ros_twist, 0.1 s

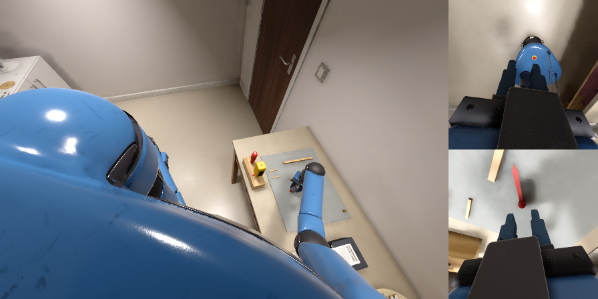R 535 -156 78, -1 -1 -100, -19 -98 1, 27. L 219 471 205, 0 0 -100, 64 -77 0, 26. Base. Camera 88 35 948, 45 27 -85, 52 -86 0

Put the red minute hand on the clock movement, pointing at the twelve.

right_twist: {linear: {x: -0.003, y: -0.007, z: -0.057}, angular: {x: 0.00, y: 0.00, z: 0.00}}
right_gripper: {position: 0.027}
left_twist: {linear: {x: 0.000, y: 0.000, z: 0.000}, angular: {x: 0.00, y: 0.00, z: 0.00}}
left_gripper: {position: 0.026}
cmd_vel: {linear: {x: 0.000, y: 0.000}, angular: {z: 0.00}}
